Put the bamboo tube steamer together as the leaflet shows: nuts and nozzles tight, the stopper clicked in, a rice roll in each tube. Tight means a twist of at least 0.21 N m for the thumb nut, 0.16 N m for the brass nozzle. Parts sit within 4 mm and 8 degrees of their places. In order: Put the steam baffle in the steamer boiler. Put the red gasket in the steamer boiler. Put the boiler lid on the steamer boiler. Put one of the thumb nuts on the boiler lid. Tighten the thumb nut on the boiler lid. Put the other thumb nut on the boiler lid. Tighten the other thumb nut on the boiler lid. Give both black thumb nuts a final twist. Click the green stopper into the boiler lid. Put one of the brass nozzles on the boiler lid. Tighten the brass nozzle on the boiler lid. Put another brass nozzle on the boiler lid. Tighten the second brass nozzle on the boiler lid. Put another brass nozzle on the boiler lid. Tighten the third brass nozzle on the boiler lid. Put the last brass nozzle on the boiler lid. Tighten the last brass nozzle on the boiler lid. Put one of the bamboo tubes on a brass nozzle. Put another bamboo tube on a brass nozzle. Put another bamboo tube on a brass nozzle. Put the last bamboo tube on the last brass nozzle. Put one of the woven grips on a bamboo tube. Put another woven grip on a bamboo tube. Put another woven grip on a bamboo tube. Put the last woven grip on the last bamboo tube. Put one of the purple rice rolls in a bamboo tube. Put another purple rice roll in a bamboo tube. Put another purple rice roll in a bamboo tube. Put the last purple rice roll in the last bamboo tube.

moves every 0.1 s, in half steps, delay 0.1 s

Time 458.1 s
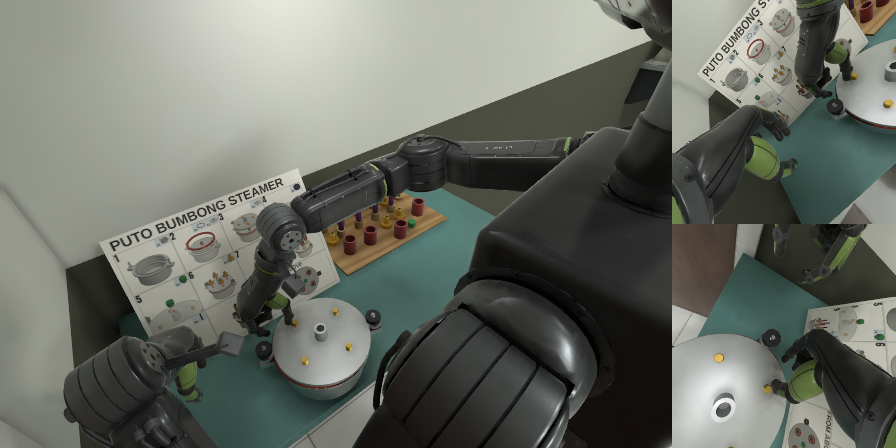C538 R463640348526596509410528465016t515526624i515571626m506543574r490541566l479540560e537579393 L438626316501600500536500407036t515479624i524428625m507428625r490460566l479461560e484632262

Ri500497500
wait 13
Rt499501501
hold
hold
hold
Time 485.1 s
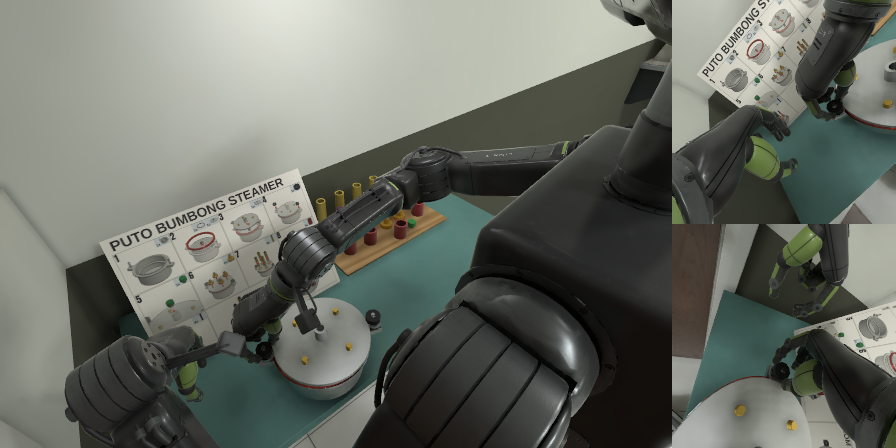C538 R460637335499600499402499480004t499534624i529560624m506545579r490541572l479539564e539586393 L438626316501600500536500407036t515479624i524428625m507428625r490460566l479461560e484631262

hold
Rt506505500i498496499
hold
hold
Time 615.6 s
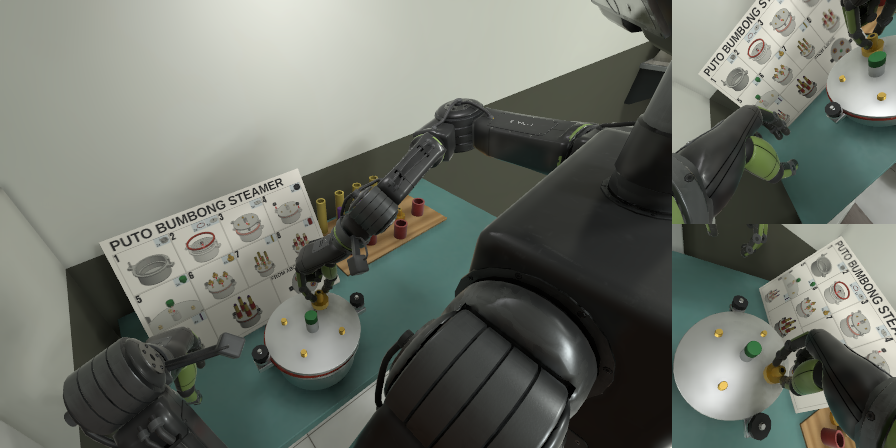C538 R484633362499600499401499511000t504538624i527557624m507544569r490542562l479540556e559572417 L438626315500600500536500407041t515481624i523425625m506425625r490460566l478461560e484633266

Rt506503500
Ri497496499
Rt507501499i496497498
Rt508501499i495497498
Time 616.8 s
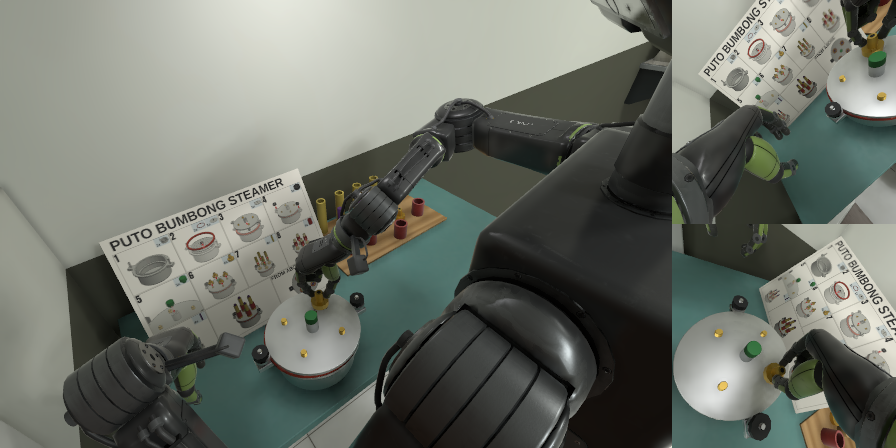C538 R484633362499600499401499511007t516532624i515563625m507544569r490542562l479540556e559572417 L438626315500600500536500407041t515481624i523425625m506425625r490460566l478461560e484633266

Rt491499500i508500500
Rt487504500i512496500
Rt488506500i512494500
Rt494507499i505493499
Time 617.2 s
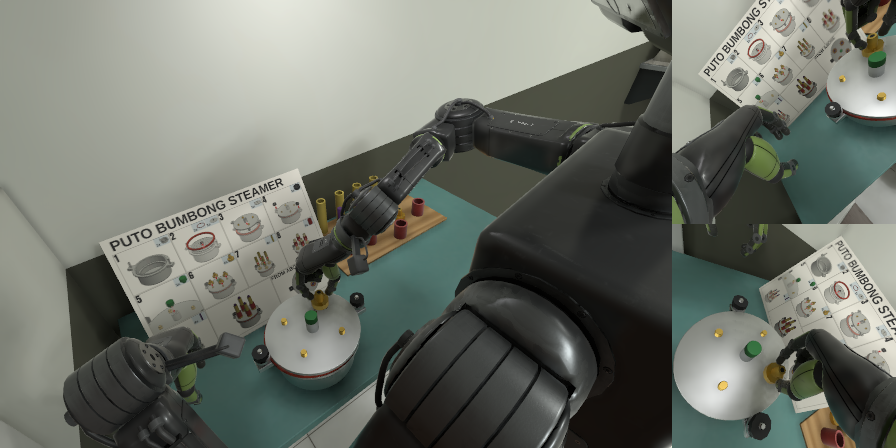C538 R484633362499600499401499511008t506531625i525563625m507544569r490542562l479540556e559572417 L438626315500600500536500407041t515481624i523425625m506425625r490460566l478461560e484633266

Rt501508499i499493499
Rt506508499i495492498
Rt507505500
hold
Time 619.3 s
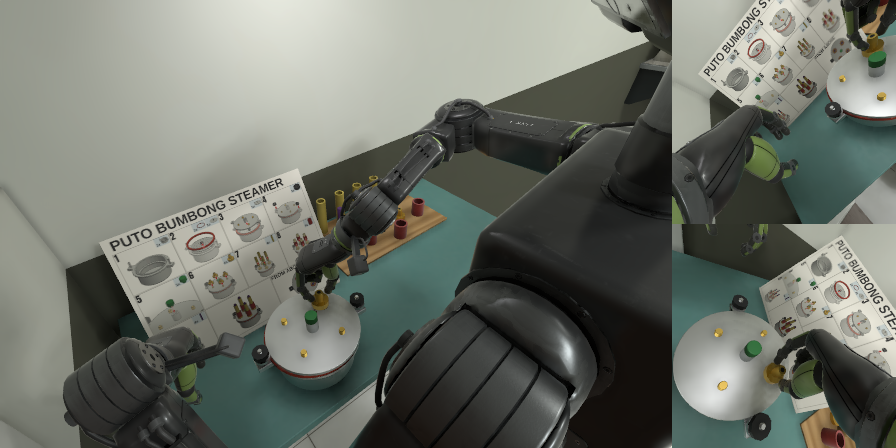C538 R484633362499600499401499511004t503533624i528560625m507544569r490542562l479540556e559572417 L438626315500600500536500407041t515481624i523425625m506425625r490460566l478461560e484633266

Rt507508499i495492498
Rt506504499i496495498
Rt505502499
Rt506501499i497496498
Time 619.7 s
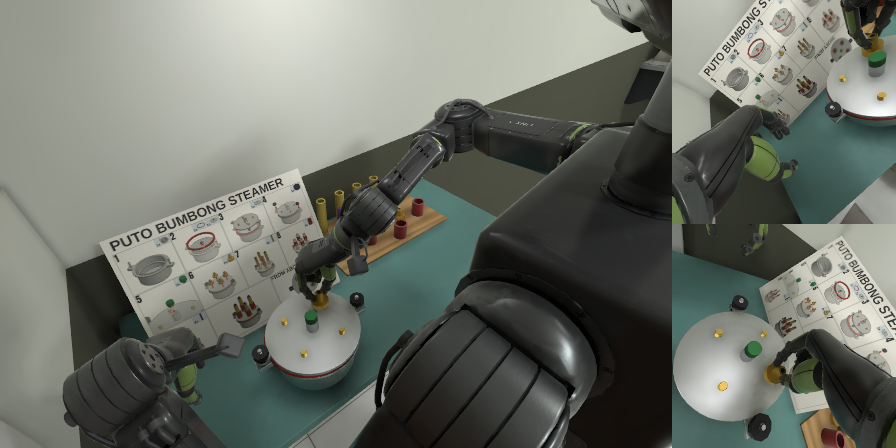C538 R483633362499600499401499511000t506540624i526556625m507544569r490542562l479540556e559572417 L438626315500600500536500407041t515481624i523425625m506425625r490460566l478461560e484633266

Rt507501499i496497498
R504496500t508501499i495497498
Rt508501499i494496498
Rt508503499i494495498
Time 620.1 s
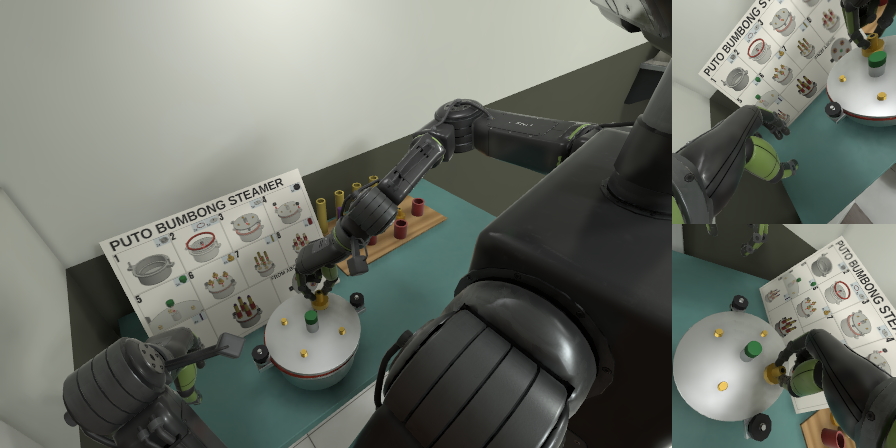C538 R483633362499600499401499511000t509537623i523559625m507544569r490542562l479540556e559572417 L438626315500600500536500407041t515481624i523425625m506425625r490460566l478461560e484633266

Rt508504499
hold
Rt504497500i499501500
Rt502494500i499504500
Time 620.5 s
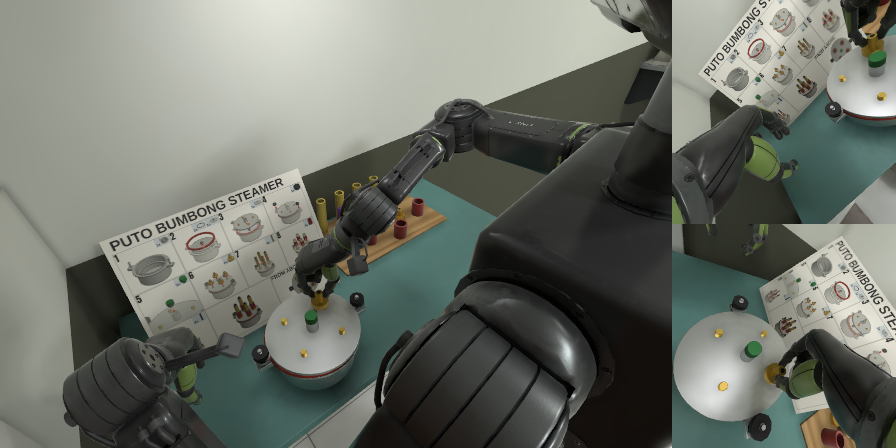C538 R483633362499600499401499511003t515535624i516561625m507544569r490542562l479540556e559572417 L438626315500600500536500407041t515481624i523425625m506425625r490460566l478461560e484633266

Rt501494500i499504500
Rt496496500i503503500
Rt490500500i509500500
Rt486505500i512496500
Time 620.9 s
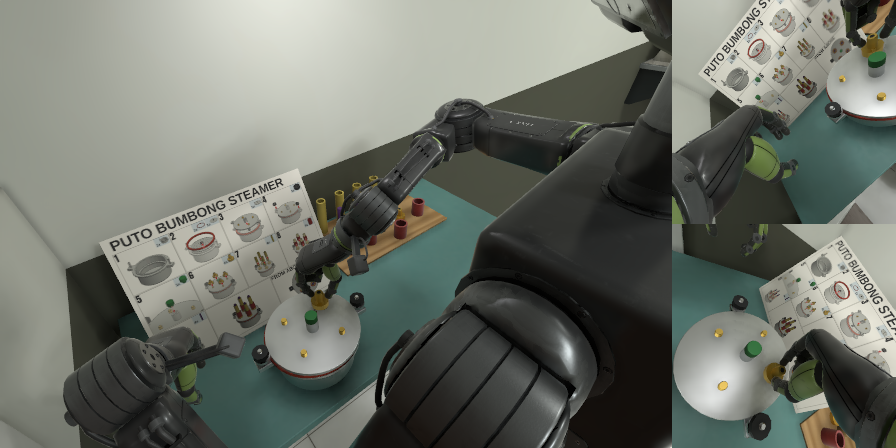C538 R484633362499600499401499511011t516529624i516565625m507544569r490542562l479540556e559572417 L438626315500600500536500407041t515481624i523425625m506425625r490460566l478461560e484633266

Rt488507500i510494500
Rt495508500i504493499
Rt503508500i499492499
Rt507508499i496492498
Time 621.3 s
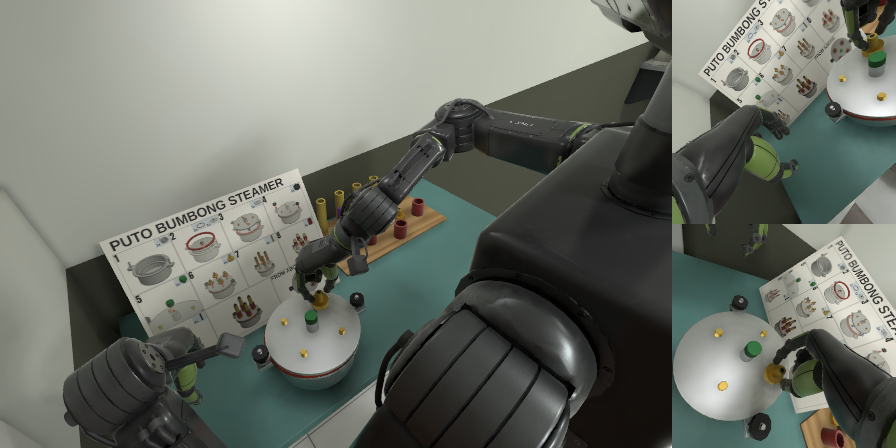C538 R484633362499600499401499511002t501535624i528559625m507544569r490542562l479540556e559572417 L438626315500600500536500407041t515481624i523425625m506425625r490460566l478461560e484633266

Rt507505500i496494499
Rt505502500i496496499
Rt505501500
Rt506501499i496497498
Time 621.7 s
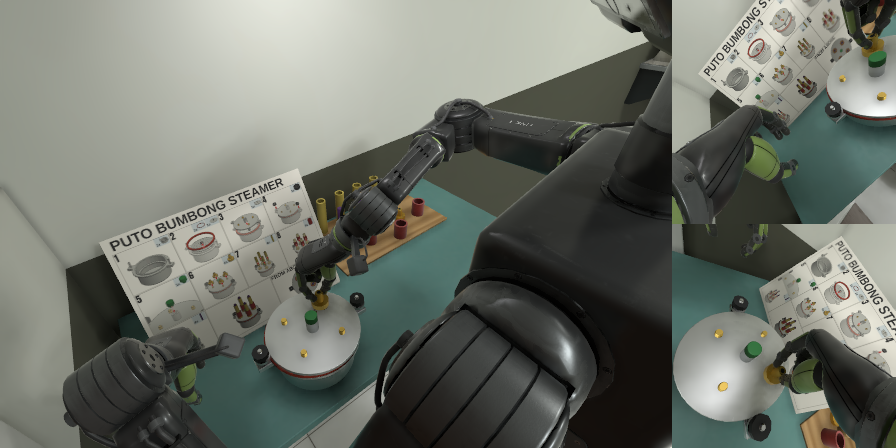C538 R483633362499600499401499511000t506540624i526556625m507544569r490542562l479540556e559572417 L438626315500600500536500407041t515481624i523425625m506425625r490460566l478461560e484633266

Rt507501499i495497498
Rt509501499i495497498
Rt509502499i495496498
Rt508503499i496495498
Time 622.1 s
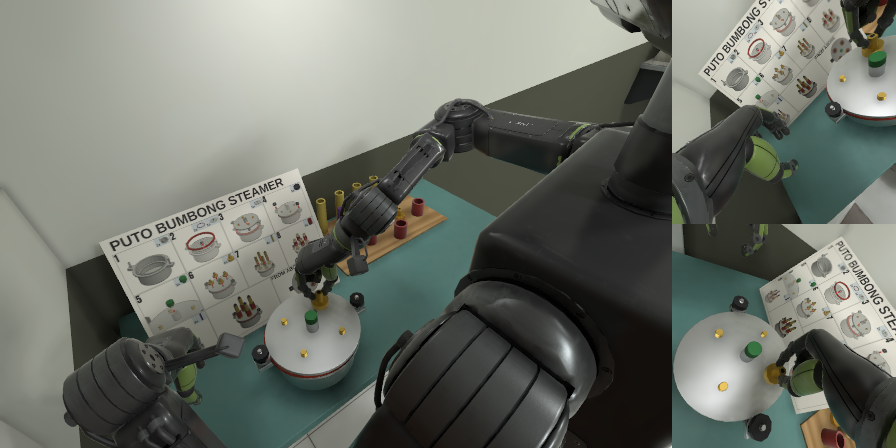C538 R483633362499600499401499511000t509537624i521559625m507544569r490542562l479540556e559572417 L438626315500600500536500407041t515481624i523425625m506425625r490460566l478461560e484633266

Rt507504498
Rt504497500i498500500
Rt503495500i499503500
R504498500t502494500i499505500
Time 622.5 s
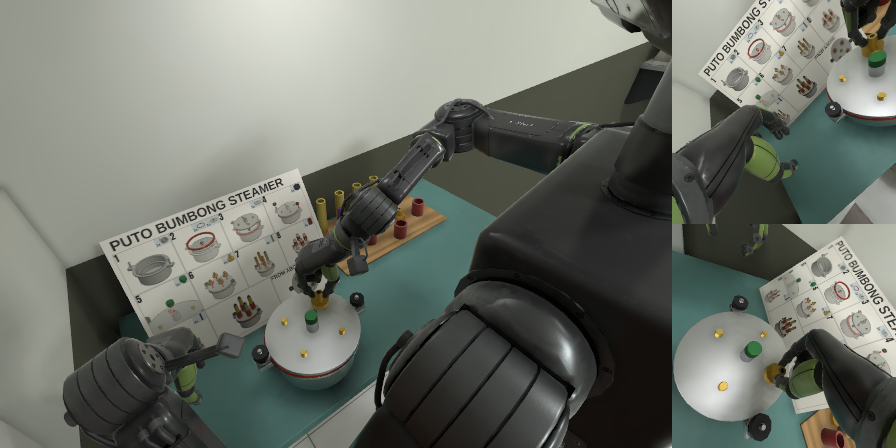C538 R483633362499600499401499511003t515535624i516561625m507544569r490542562l479540556e559572417 L438626315500600500536500407041t515481624i523425625m506425625r490460566l478461560e484633266

Rt498496500i501503499
Rt492499500i506501500
Rt487503500i511497500
Rt487506500i512494500
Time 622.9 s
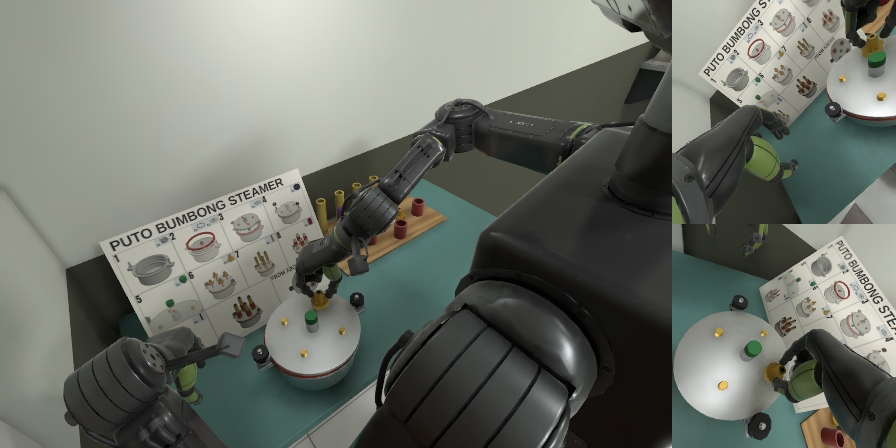C538 R484633362499600500401499511011t514529624i518565625m507544569r490542562l479540556e559572417 L438626315500600500536500407041t515481624i523425625m506425625r490460566l478461560e484633266

Rt493507500i507493500
Rt500507500i501493499
Rt505508500i496492499
Rt506507499i495493498
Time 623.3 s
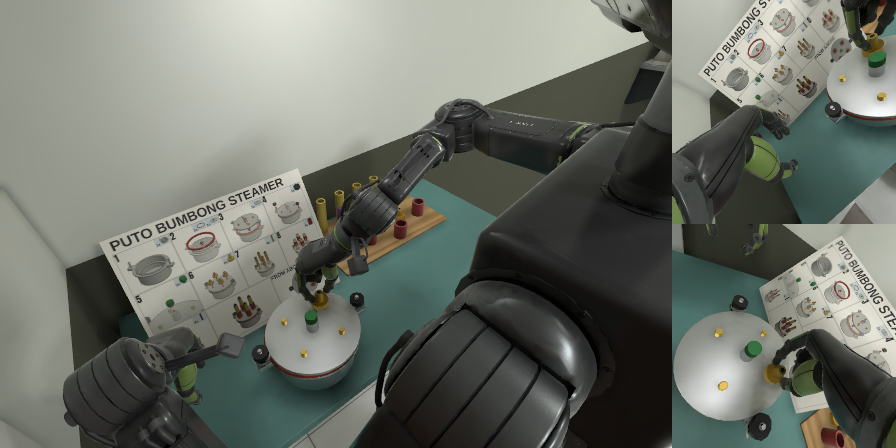C538 R484633362499600499401499511000t503536624i529558625m507544569r490542562l479540556e559572417 L438626315500600500536500407041t515481624i523425625m506425625r490460566l478461560e484633266

Rt506504500i496495499
Ri497496498
Rt506502499i496497498
Rt508502499i496497498
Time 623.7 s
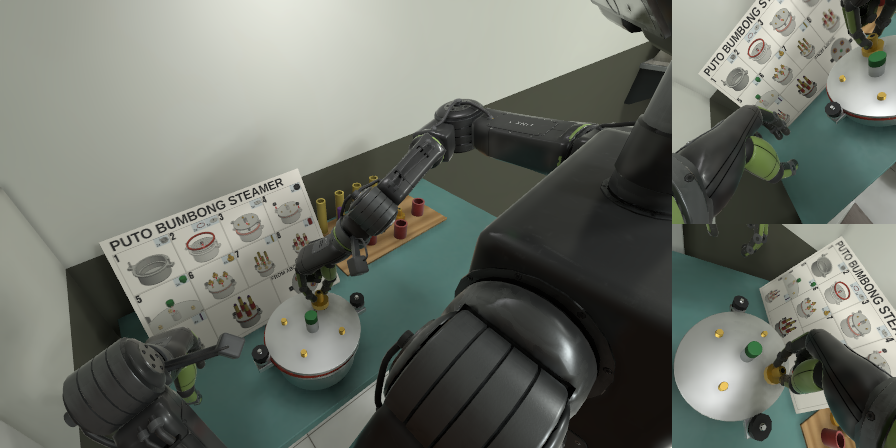C538 R483633362499600499401499511000t505539624i525557625m507544569r490542562l479540556e559572417 L438626315500600500536500407041t515481624i523425625m506425625r490460566l478461560e484633266

Rt509501499i495496498
Rt509502499i495496498
Rt508504498i495495498
Rt508505498i496494498
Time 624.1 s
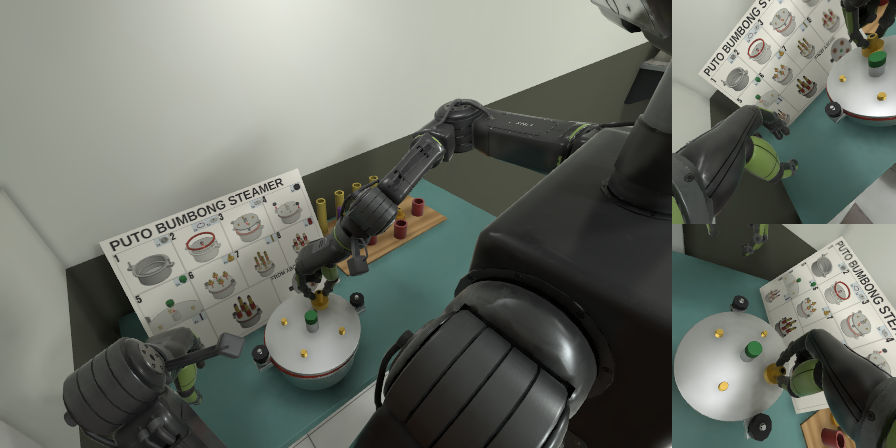C538 R483633362499600499401499511001t510536624i520560625m507544569r490542562l479540556e559572417 L438626315500600500536500407041t515481624i523425625m506425625r490460566l478461560e484633266

hold
Rt504497500i499502500
Rt502494500i499505500
Rt500494500i500504500
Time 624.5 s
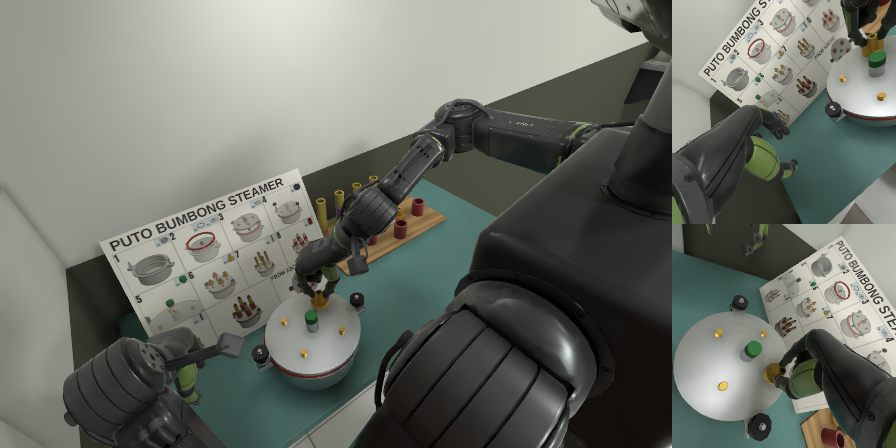C538 R483633362499600499401499511004t516534624i516561625m507544569r490542562l479540556e559572417 L438626315500600500536500407041t515481624i523425625m506425625r490460566l478461560e484633266

Rt494497500i504502500
Rt489501500i510498500
Rt487505500i512495500
Rt491507500i509494499
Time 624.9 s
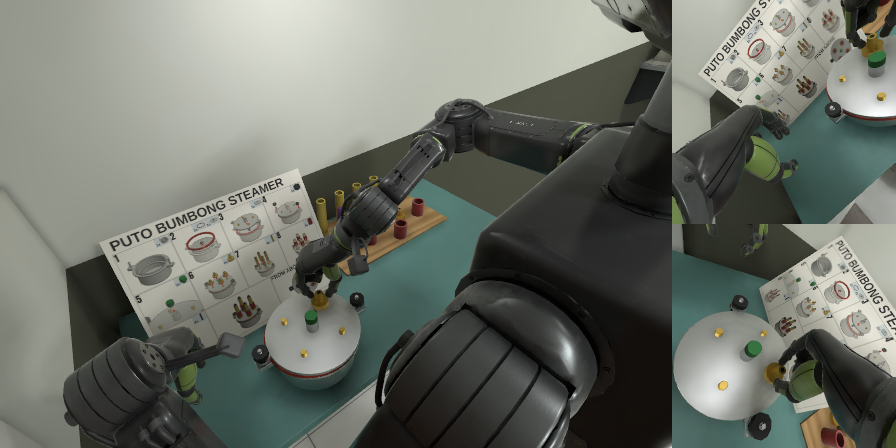C538 R484633362499600499401499511010t511529624i520565625m507544569r490542562l479540556e559572417 L438626315500600500536500407041t515481624i523425625m506425625r490460566l478461560e484633266

Rt497507500i503493499
Rt503508500i498493499
Rt506508500i495492499
Rt507505500i496495499
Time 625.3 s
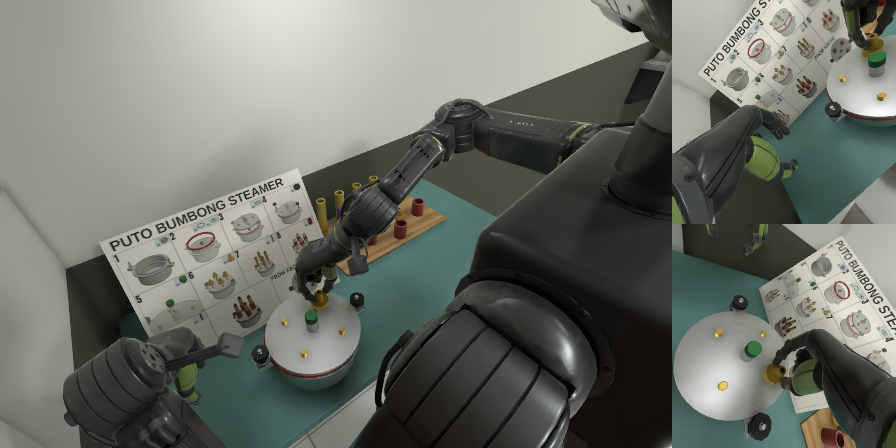C538 R484633362499600499401499511000t503537624i528557624m507544569r490542562l479540556e559572417 L438626315500600500536500407041t515481624i523425625m506425625r490460566l478461560e484633266

Rt505502500
R504500502t506501499i497496498
Rt507501499i496497498
Rt508501499i495497498
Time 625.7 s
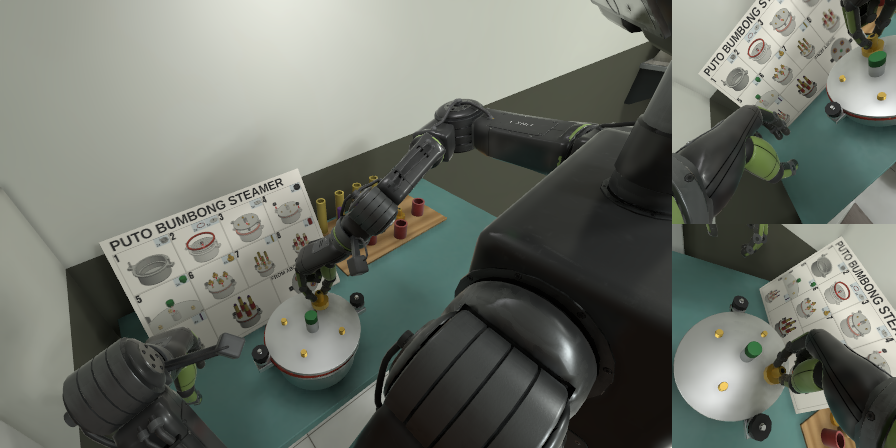C538 R483633362499600499401499511000t506539624i525557625m507544569r490542562l479540556e559572417 L438626315500600500536500407041t515481624i523425625m506425625r490460566l478461560e484633266

Rt508502499i494496498
Rt508503498i495495498
Rt508504498i496494498
hold
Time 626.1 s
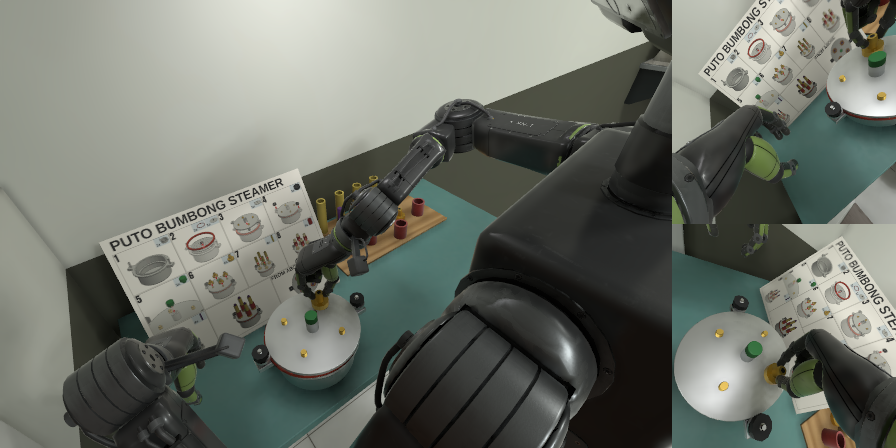C538 R483633362499600499401499511002t511535624i519560625m507544569r490542562l479540556e559572417 L438626315500600500536500407041t515481624i523425625m506425625r490460566l478461560e484633266

Rt503498500i498501500
Rt502495501i499504500
Rt501494501i499505500
Rt497496500i502503499
